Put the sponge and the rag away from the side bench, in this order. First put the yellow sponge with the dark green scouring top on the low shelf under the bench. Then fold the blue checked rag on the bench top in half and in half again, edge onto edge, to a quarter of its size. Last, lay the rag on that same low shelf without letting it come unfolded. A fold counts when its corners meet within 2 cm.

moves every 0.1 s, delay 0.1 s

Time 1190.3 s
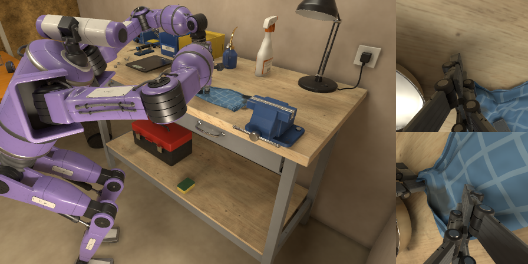C533 R502619513502583556505556417000e479572397 L506618543511599499595489472000e433562596

L498485504
L498482505500503499500
L498481506499506499517
L498483506499510499500
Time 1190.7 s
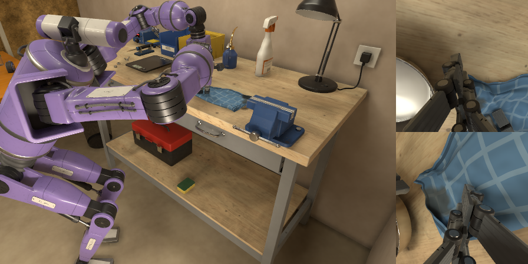C533 R502619513502583556505556417000e479572397 L505610545512599499594488469000e431561596

L499486505499514499530
L500488504498517499500
L501489504498518499540
L501490504498517499540
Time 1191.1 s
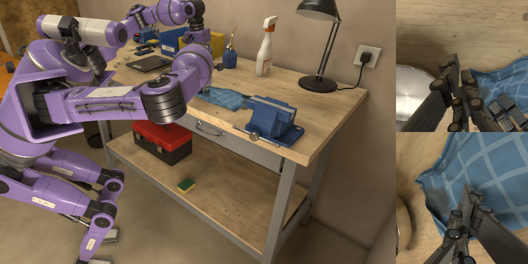C533 R502619513502583556505556417000e479572397 L504604547513599493585485449007e428561598

L500491503498517499540
L500490504498517499500e496497501
L500490504498517499516
L500490503498517499500
